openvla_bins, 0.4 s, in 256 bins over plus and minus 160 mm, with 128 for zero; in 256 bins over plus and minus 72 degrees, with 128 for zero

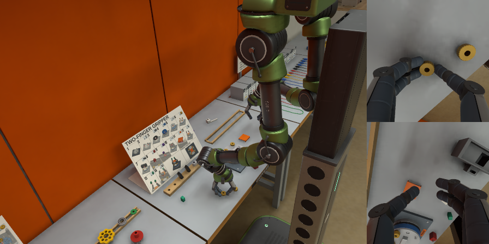R 426 -30 1693, 10 83 56, 98 1 -19, 27, tips 0 -23 146, 12 21 146, -12 22 146. L 195 342 1374, 10 82 56, 98 1 -19, 17, tips 0 18 145, 12 -16 146, -12 -17 146. Base. Camera 1883, -10 -82 -56

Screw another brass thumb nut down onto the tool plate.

128 128 128 128 128 128 54 128 128 128 128 128 128 128 128 128 134 101 132 126 113 118 5 128 128 128 128 128 128 128 129 128 128 128 128
